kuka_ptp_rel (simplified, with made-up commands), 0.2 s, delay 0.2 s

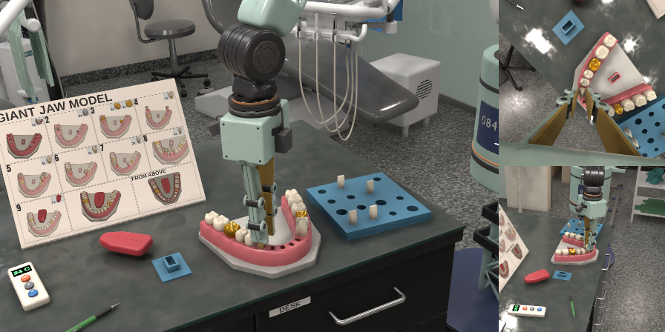R joints -10 51 94 0 35 58, 857 140 92, 0 0 -100, -75 -66 0, 19. Torso joints 155. Base. Camera 1235 996 689, -35 -83 -45, -91 42 -6

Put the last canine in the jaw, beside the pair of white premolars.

PTP_REL {A1 0.02, A2 0.28, A3 0.11, A4 0.00, A5 -0.40, A6 -0.02}
GRIP(0.0)
